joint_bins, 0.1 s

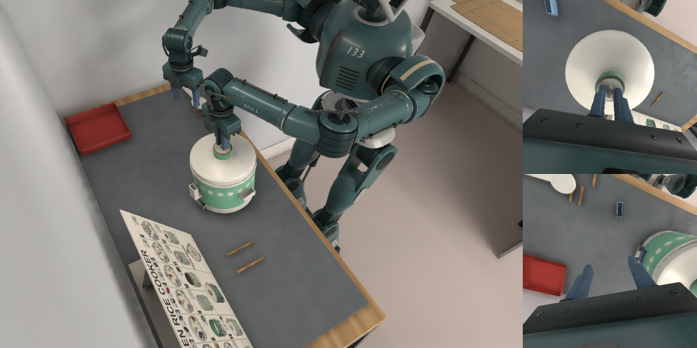R joints 94 44 -91 92 93 -92 15, 503 -219 228, 0 0 -100, -54 84 0, 63. L joints 99 11 -96 78 100 -88 77, 493 2 237, 0 0 -100, -18 98 0, 15. Torso joints 450. Base. Camera 806 659 1046, -35 -50 -79, -86 52 5

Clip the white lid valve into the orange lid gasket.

128 128 128 128 128 128 128 126 128 128 128 128 128 128 128 40 128 128 128 128
